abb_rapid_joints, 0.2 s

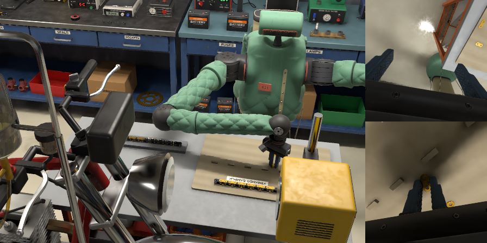R joints 90 31 -80 112 -86 99 -66, 671 -8 21, 0 0 -100, -54 -84 0, 15. L joints 118 65 -84 105 111 -115 46, 647 427 279, 0 0 -100, 0 -100 0, 110. Torso joints 471. Base. Camera 2142 -201 1342, -79 -11 -60, -12 99 -1
T_ROB_R: MoveAbsJ [90.3,31.2,-79.8,112.3,-86.3,99.4,-65.8], vmax, fine, tool0;
T_ROB_R: g_MoveTo 15.4;
T_ROB_L: MoveAbsJ [117.7,65.1,-84.5,105.3,110.6,-115.5,45.5], vmax, fine, tool0;
T_ROB_L: g_MoveTo 110.0;
Set_torso [471.0];
Set_base [0.0,0.0,0.0];

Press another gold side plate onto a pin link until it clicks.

T_ROB_R: MoveAbsJ [90.0,31.2,-79.7,112.4,-86.6,99.4,-65.7], vmax, fine, tool0;
T_ROB_R: g_MoveTo 0.4;
T_ROB_L: MoveAbsJ [116.8,65.7,-84.6,106.3,110.1,-114.6,45.6], vmax, fine, tool0;
Set_torso [483.7];
